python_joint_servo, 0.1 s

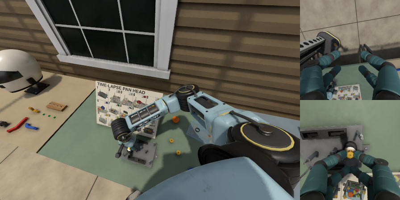R joints 65 26 -99 106 -121 82 -136, 365 -52 56, 5 -7 -100, 75 67 -1, 10, tips 19 -12 131, 19 13 131, -19 6 129, -19 -6 129. L joints 96 120 -68 126 -75 113 44, 236 473 371, 0 0 -100, 82 57 0, 40, tips 19 28 131, 19 -28 131, -19 -28 131, -19 27 131. Torso joints 798. Base. Head -30 48. Camera 120 -37 676, 58 -34 -74, -50 -87 0
right.servo_j([1.133, 0.450, -1.729, 1.848, -2.109, 1.425, -2.379])
right.gripper.move(0.010)
right.move_thumb(0.019, -0.012, 0.131)
right.move_index(0.019, 0.013, 0.131)
right.move_middle(-0.019, 0.006, 0.129)
right.move_ring(-0.019, -0.006, 0.129)
left.servo_j([1.669, 2.092, -1.181, 2.205, -1.316, 1.974, 0.766])
left.gripper.move(0.040)
left.move_thumb(0.019, 0.028, 0.131)
left.move_index(0.019, -0.028, 0.131)
left.move_middle(-0.019, -0.028, 0.131)
left.move_ring(-0.019, 0.027, 0.131)
torso.move(0.798)
base.move(0.000, 0.000, 0.000)
head.move(-0.524, 0.838)

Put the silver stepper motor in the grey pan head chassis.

right.servo_j([1.131, 0.484, -1.713, 1.827, -2.040, 1.355, -2.543])
right.gripper.move(0.000)
right.move_thumb(0.019, -0.005, 0.128)
right.move_index(0.019, 0.002, 0.127)
right.move_middle(-0.019, 0.002, 0.127)
right.move_ring(-0.019, -0.002, 0.127)
left.move_ring(-0.019, 0.029, 0.131)
